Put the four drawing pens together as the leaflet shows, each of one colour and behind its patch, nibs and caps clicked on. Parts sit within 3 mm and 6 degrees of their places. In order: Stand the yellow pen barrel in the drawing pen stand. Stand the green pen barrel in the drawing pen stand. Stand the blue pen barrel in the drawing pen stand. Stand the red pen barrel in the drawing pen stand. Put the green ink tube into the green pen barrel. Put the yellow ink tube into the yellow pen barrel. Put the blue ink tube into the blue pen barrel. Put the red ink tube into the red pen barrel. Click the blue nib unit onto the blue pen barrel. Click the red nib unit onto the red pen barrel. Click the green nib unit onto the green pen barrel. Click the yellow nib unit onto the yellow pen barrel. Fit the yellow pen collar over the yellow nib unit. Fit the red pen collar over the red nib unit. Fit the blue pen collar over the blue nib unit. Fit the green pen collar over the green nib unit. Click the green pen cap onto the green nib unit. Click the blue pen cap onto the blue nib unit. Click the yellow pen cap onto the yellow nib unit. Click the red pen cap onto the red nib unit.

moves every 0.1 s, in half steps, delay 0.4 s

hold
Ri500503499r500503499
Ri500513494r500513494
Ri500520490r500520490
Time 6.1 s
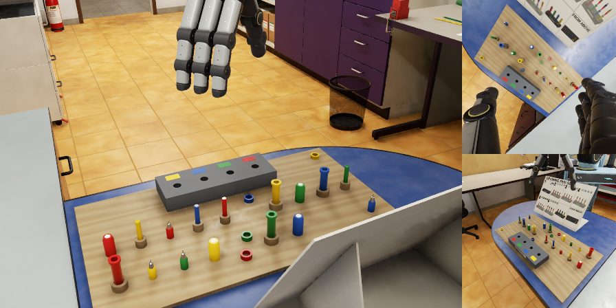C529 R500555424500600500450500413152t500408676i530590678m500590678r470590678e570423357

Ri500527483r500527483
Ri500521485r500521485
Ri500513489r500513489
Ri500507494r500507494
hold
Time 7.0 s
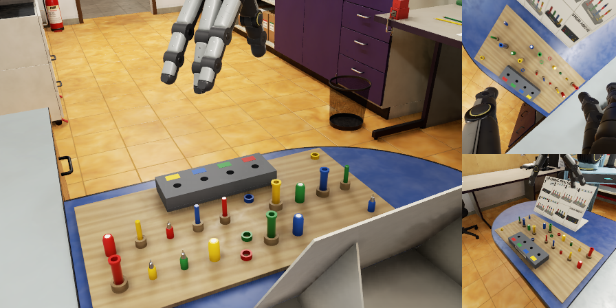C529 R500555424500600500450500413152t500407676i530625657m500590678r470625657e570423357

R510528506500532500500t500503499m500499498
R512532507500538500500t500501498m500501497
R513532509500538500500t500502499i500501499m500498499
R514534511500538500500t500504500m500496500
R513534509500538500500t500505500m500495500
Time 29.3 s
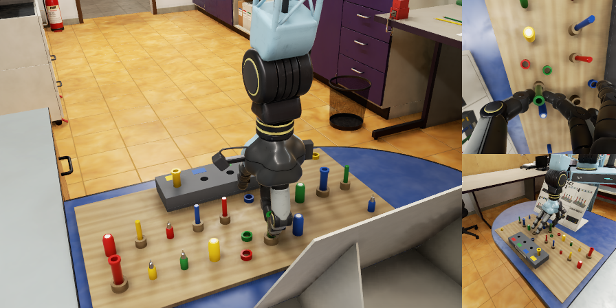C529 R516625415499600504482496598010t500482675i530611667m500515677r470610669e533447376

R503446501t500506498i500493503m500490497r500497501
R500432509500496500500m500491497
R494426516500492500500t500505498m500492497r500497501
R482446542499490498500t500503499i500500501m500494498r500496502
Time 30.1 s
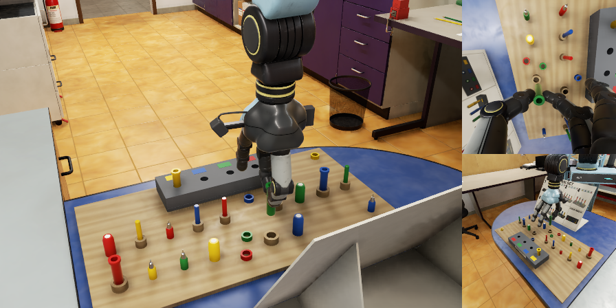C529 R515608417499600505479495598011t500481675i530595676m500516678r470600674e538437366

R464500588501492502500t500505499i500504498m500493498r500504498
R467500589500492500500t500507497i500498501m500489496r500498501
R466502587500490500500t500508497i500494503m500488496r500494503
R467502584501490502500i500493503m500489496r500494503
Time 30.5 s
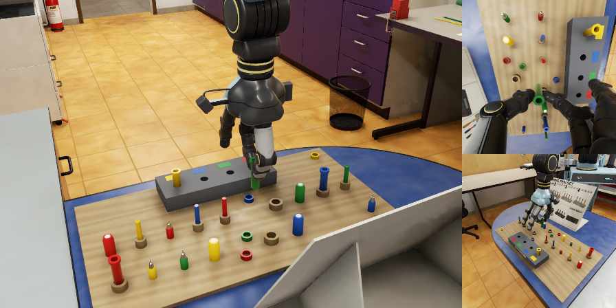C529 R509606432499600504473496596012t500481675i530600673m500516677r470600674e537441371

R469504575503492501500t500506498i500495503m500491497r500495503
R478514551503494501500t500505498i500496502r500496502
R489530528m500492497
R499532512t500504499m500493498
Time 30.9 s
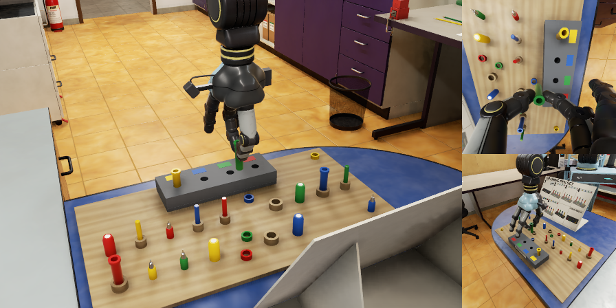C529 R502606450499600503466497594011t500482675i530601673m500515677r470601673e535449380

R502522504i500501500
Ri500502499r500502499
R499502498t500503499i500503499m500494498r500503498
Rt500502499i500505497m500496498r500506497
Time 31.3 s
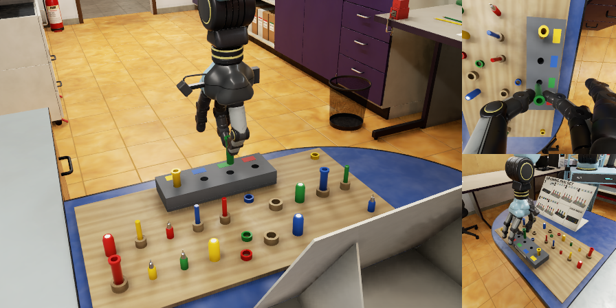C529 R497611462499600504462496593011t500482675i530595676m500516678r470596676e533456387

Ri500508496m500497499r500509496
Rt500501500i500510494m500498499r500510495
Rt500502499i500509495m500496498r500508495
Rt500503499i500504497m500495498r500504497
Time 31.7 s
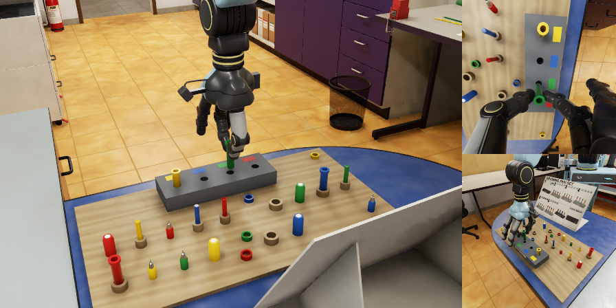C529 R497612462498600504462496593011t500481675i530597675m500516678r470597675e532458388

Rt500504499i500499500m500494498r500499500
Rt500506498i500495503m500492497r500495503
Ri500494504m500491497r500492504
R500502500i500494504m500492497r500492504
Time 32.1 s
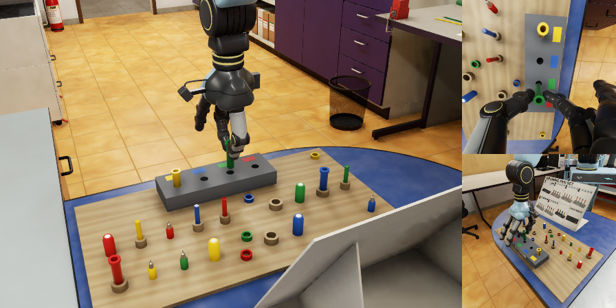C529 R497612462498600504462495593012t500481676i530609669m500516678r470608669e532458388

R497506504t500504499i500492504r500493504
R498508505m500493498
R499508503i500498501m500494498r500499501
R500506500i500501499r500501499
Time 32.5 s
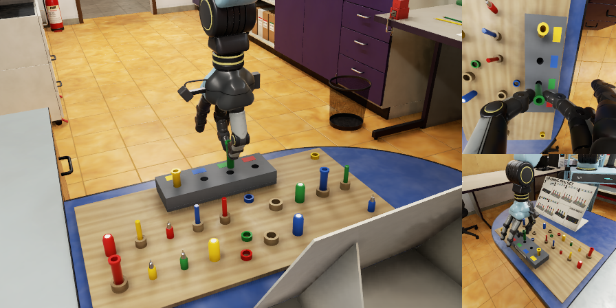C529 R497612462498600504462495593011t500481675i530604672m500515677r470602672e532458388

Rt500503499i500504498m500496499r500504498
Rt500502499i500506497r500506497
Ri500508496m500497499r500508496
R500498500t500501500i500509495m500498499r500509495
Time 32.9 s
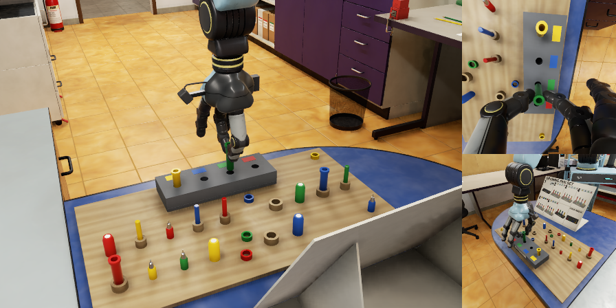C529 R497614462499600504462496593011t500481676i530598675m500516678r470598675e532459389

Ri500509495r500509494
Ri500508495r500508495
Ri500506496r500506496
Rr500504497
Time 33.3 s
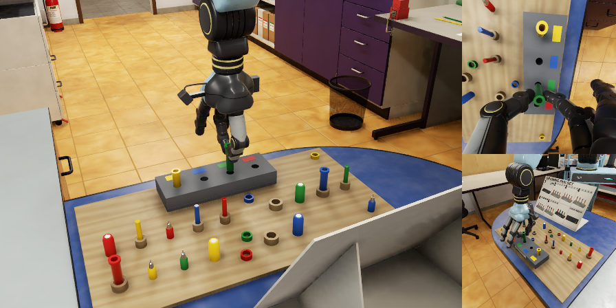C529 R497614462498600504462495593012t500481676i530604672m500516678r470604672e532459389

Ri500503498
Ri500502498r500502498
R500502500t500501499i500502498m500499499
R502506499m500499500r500502498
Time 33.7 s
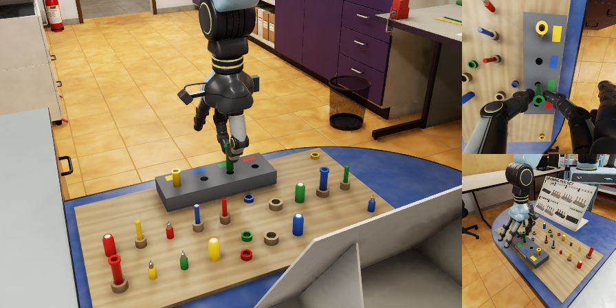C529 R497614462498600504462495593013t500480676i530615665m500516678r470615665e532459389

R502510499m500498499r500502499
R500512500t500504499i500499501m500494498r500500501
R499512498t500506498i500493505m500489496r500494505
R499512498t500508498i500492506m500488496r500492506
R500512500t500507498i500492505m500490497r500493505
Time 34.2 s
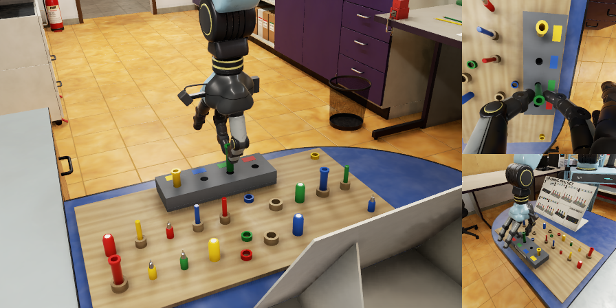C529 R497615462498600504462495593013t500481676i530617663m500517678r470617663e532460389

R498512501t500505498i500492505m500492497r500493505
R500512500t500503499i500492505m500494498r500493504
R500512500t500502499i500492504m500496498r500497502
R500512500t500502499i500498501m500497499r500501499
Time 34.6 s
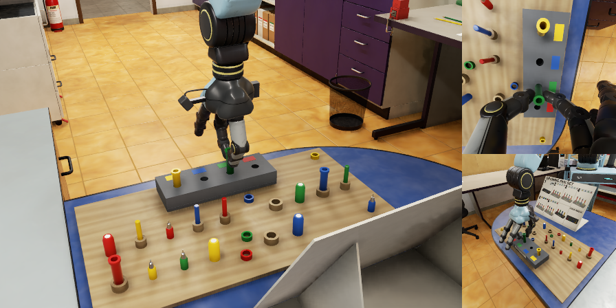C529 R497617462498600504462496593011t500481676i530611667m500515677r470612667e531461390

R500512500t500501499i500504497m500498499
R500512500i500509495m500497499r500504497
R500510500t500503499m500495498r500503498
R500508500t500505499i500502499m500493498r500499500
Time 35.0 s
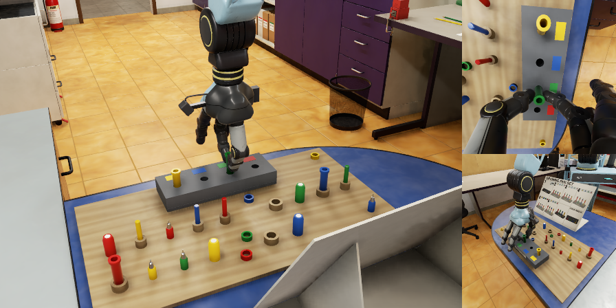C529 R497620462498600504462496593012t500481676i530601673m500516678r470606671e530463391

R499506498t500507498i500494503m500490496r500495503
Ri500492505r500493504
R500506500t500505498i500492505m500492497r500492505
R500500500t500504499i500493504m500494498r500493504
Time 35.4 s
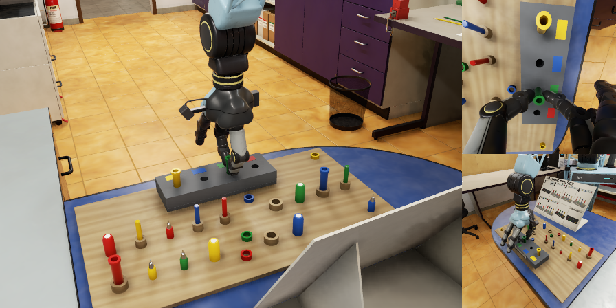C529 R497622462498600504462496593012t500481675i530609669m500516678r470610669e530464392

hold
Ri500498501r500498500
Rm500493498r500499500
hold
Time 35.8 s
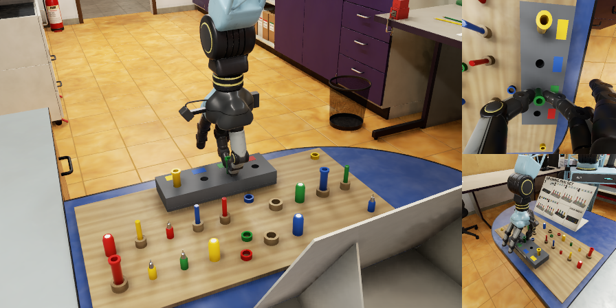C529 R497623462498600504462495593010t500482675i530602673m500515677r470603672e530465392

hold
Rt500503499m500496499
Rt500501500m500499500
Rt500499500m500501500
hold
Rt500499500m500501500
Rt500498500
Rt500496500m500504500
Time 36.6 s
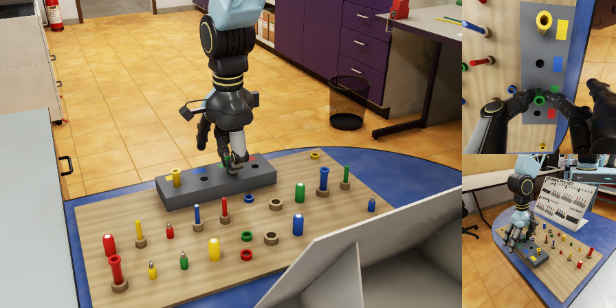C529 R497623462498600504462495593011t500481675i530598675m500516678r470598674e530464392

Rt500492500i500511494m500508500r500511494
Ri500516490m500508500r500518489
Rt500495500i500516490r500518488
Rt500497500i500515489r500514490
Ri500511491r500510493
Ri500508494r500506495
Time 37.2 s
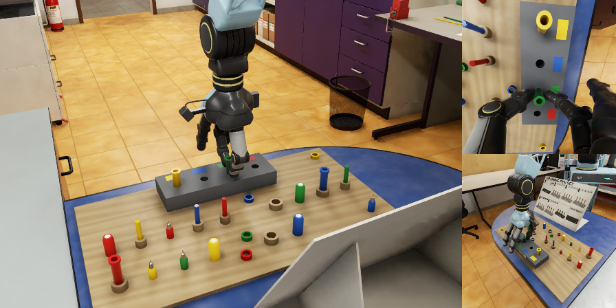C529 R497623462498600504462495593021t500477676i530601674m500521678r470601673e530465392

hold
Ri500502498r500502498
Rr500503497
hold
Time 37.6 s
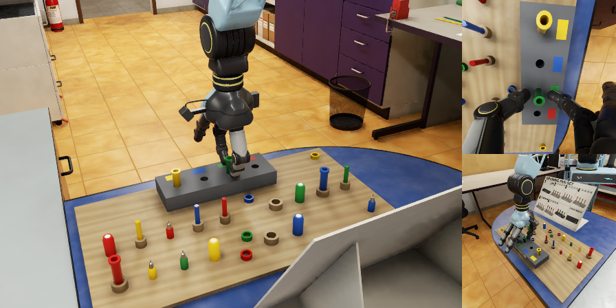C529 R497623462498600504462495593031t500472676i530620661m500526678r470622659e530465392

Rr500505496
R502492499r500503497
R501482497r500503497
R501466497
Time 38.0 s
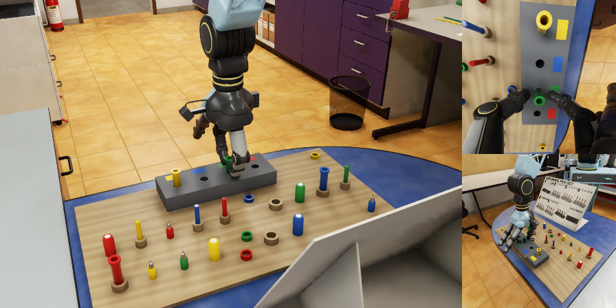C529 R497623462498600504462495593032t500471676i530624657m500526678r470621660e530465392

R499456498
R513448498
R535450494
R559464489
